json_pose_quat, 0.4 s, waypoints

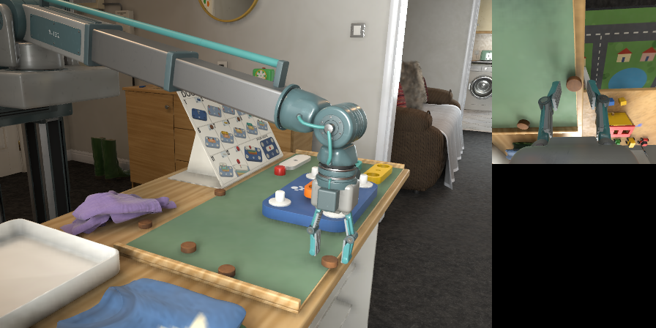R 953 -151 36, 0 0 -100, 100 -5 0, 46. Camera 1121 -847 389, -42 87 -27, 90 44 1
{"arm": {"position": [0.953, -0.151, 0.036], "rotation": [0.000, -0.726, -0.688, 0.001], "gripper": 0.046}}

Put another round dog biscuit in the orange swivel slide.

{"arm": {"position": [0.953, -0.151, 0.028], "rotation": [-0.002, -0.727, -0.687, 0.000]}}
